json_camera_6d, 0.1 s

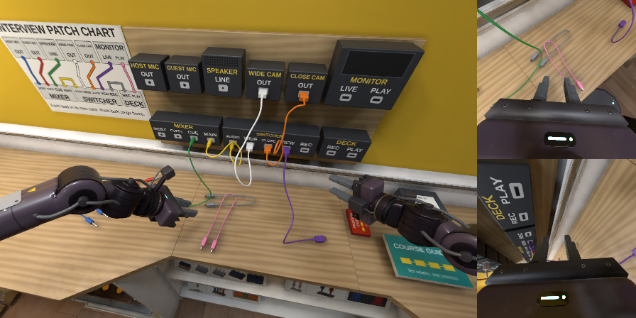R 277 75 592, -44 -28 85, 19 90 39, 32. L -143 145 604, 49 30 82, 61 55 -57, 30. Base. Head -2 44. Camera 656, 0 -72 -70
{"right": {"position": [0.277, 0.075, 0.592], "rotation": [0.877, -0.337, 0.342, 0.194, 0.900, 0.391], "gripper": 0.032}, "left": {"position": [-0.143, 0.145, 0.604], "rotation": [0.624, -0.776, -0.090, 0.606, 0.554, -0.571], "gripper": 0.030}, "base": [0.000, 0.000, 0.000], "head": [-0.042, 0.768]}

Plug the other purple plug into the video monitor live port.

{"right": {"position": [0.292, 0.092, 0.594], "rotation": [0.906, -0.307, 0.292, 0.229, 0.934, 0.274], "gripper": 0.032}, "left": {"position": [-0.143, 0.145, 0.604], "rotation": [0.624, -0.776, -0.090, 0.606, 0.553, -0.571], "gripper": 0.030}, "base": [0.000, 0.000, 0.000], "head": [-0.042, 0.768]}
